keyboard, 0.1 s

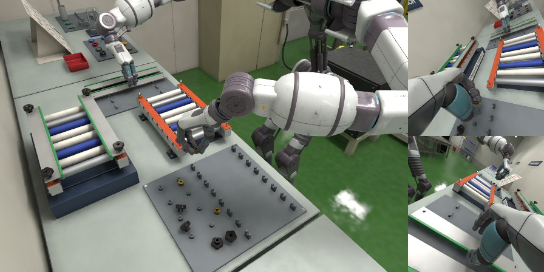R -348 670 1176, 1 100 -2, 54 -2 -84, 53, tips 21 22 153, 34 94 155, 9 95 155. L -21 592 629, 0 100 -1, 96 0 -28, 5, tips 21 -44 153, 33 -70 155, 8 -68 154. Base. Camera 723, 0 66 76, 100 0 0

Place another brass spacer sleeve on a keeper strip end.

L> a3 w23 x5
